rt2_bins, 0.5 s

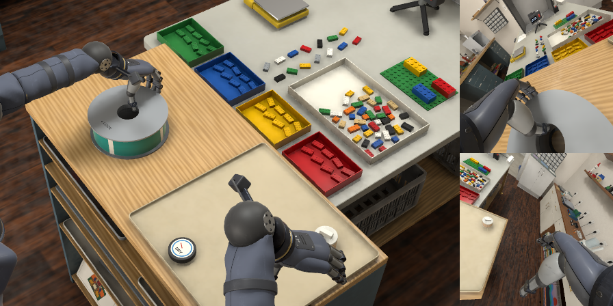R 596 4 1167, 0 0 -100, 100 0 0, 96, tips 15 -12 123, 21 106 124, 4 106 125, -13 107 122, -28 104 102. L 490 744 931, 9 -4 -100, -84 -54 -5, 65, tips 16 -6 125, 20 -87 125, 5 -86 125, -13 -84 122, -27 -83 109. Camera 250 -602 2218, 22 63 -74, 95 -30 3

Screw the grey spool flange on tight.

0 128 128 128 128 128 128 0 128 128 128 128 128 128 128 128 128 128 128 128 128 128 128 129 126 128 128 128 121 120 128 128 128 128 128 128 128 128 128 128 128 128 128 128 128
